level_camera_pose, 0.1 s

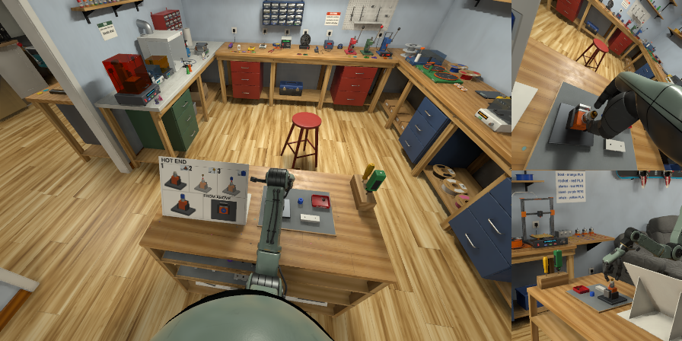R 109 728 575, 1 100 0, 41 0 91, 18, tips 19 30 149, 20 82 150, 8 52 89, -13 48 79. Base. Camera 865, 0 71 70, 100 0 0
R527682394501600500541500591018t500500500i500500500m500500500r500500500 B500500500

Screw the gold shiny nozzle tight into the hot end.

R527682394500600500511500599017t501500500
